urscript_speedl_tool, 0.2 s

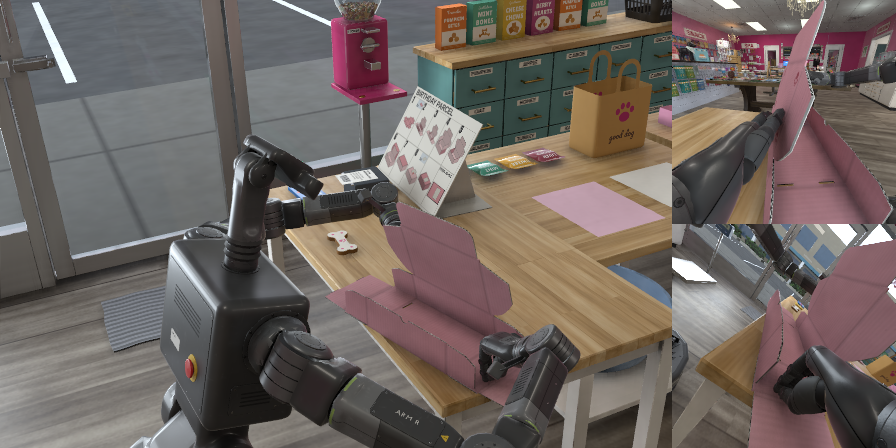R 254 963 1210, -12 96 26, -42 -29 86, 0, tips 13 48 122, 21 49 125, 4 51 124, -12 51 121, -28 53 109. L 105 902 1518, -24 72 -65, -77 27 57, 29, tips 56 -104 74, 27 -143 97, 4 -154 102, -17 -141 102, -40 -123 85. Base. Camera 1738, -2 45 89, 100 5 0

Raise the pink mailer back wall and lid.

speedl(in_tool([0.000, 0.000, 0.000, 0.00, 0.00, 0.00]), a=5) # right
rq_move(255) # right
set_thumb([0.000, 0.000, 0.000]) # right
set_index([0.000, 0.000, 0.000]) # right
set_middle([0.000, 0.000, 0.000]) # right
set_ring([0.000, 0.000, 0.000]) # right
set_little([0.000, 0.000, 0.000]) # right
speedl(in_tool([0.040, 0.031, 0.053, -0.15, -0.24, 0.04]), a=5) # left
rq_move(173) # left
set_thumb([0.010, 0.006, -0.001]) # left
set_index([0.000, 0.000, 0.000]) # left
set_middle([0.000, 0.000, 0.000]) # left
set_ring([0.000, 0.000, 0.000]) # left
set_little([0.000, 0.000, 0.000]) # left
set_base([0.000, 0.000, 0.00])
